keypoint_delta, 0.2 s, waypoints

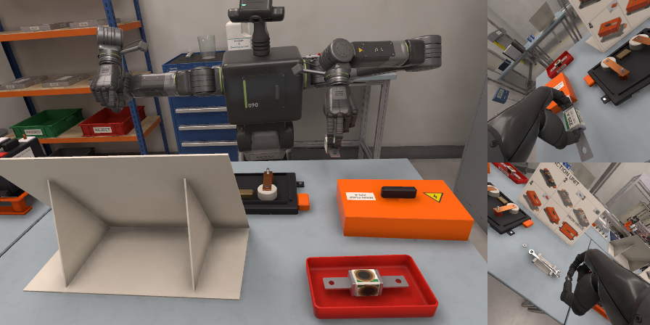R -394 275 906, 0 100 0, -1 0 -100, 1, tips 18 35 106, 19 58 107, 7 45 62, -10 43 56, -22 42 51. L 209 351 772, 0 100 0, 10 0 99, 45, tips 15 -17 124, 24 -76 125, 7 -77 125, -10 -42 56, -22 -42 51. Base. Camera 467, -4 46 89, 100 8 0

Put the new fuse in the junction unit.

R500500500500500496500500505t501507497i501494497m500499501r500499500l501499500 L480492496505499485491499517t502477495i499512498m500511497r499499499l501501501 B500500500
